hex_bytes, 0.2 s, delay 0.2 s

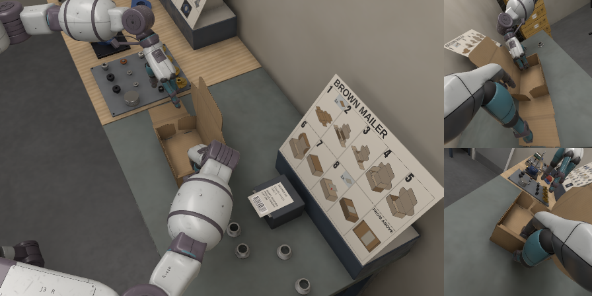R -70 1170 735, 2 100 -4, -40 5 91, 3, tips 21 48 152, 29 71 153, 6 71 154. L -194 1065 997, 5 100 -7, -65 9 76, 81, tips 21 12 152, 21 -124 154, 8 -55 93. Base. Camera 1201, 0 81 59, 100 0 0

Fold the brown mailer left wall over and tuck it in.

8127AA80581580A7CDFFF8008008008008008008008008007F186883E8247FE8298838017A28048018537E9800800800800800800
